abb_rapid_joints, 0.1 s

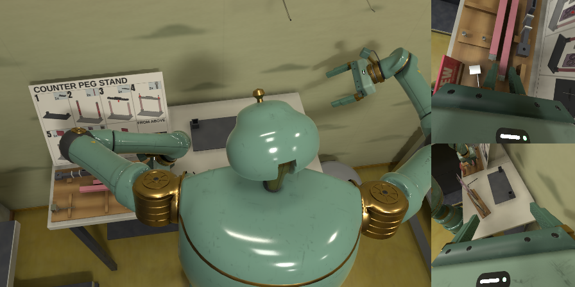R joints 76 50 -70 69 -78 94 70, 543 -237 230, -4 82 -57, 100 5 0, 110. L joints 72 57 -107 123 99 -128 42, 298 362 36, -11 56 -82, 98 19 0, 25. Torso joints 360. Base. Camera -277 90 1232, 51 3 -86, 6 -100 0
T_ROB_R: MoveAbsJ [76.4,50.2,-69.8,69.5,-77.5,94.3,70.1], vmax, fine, tool0;
T_ROB_R: g_MoveTo 110.0;
T_ROB_L: MoveAbsJ [71.5,57.4,-107.2,123.1,99.3,-128.2,41.6], vmax, fine, tool0;
T_ROB_L: g_MoveTo 24.8;
Set_torso [359.6];
Set_base [0.0,0.0,0.0];

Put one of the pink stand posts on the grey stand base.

T_ROB_L: MoveAbsJ [70.7,57.1,-107.1,122.2,98.1,-127.3,40.9], vmax, fine, tool0;
Set_base [-0.1,0.1,0.0];
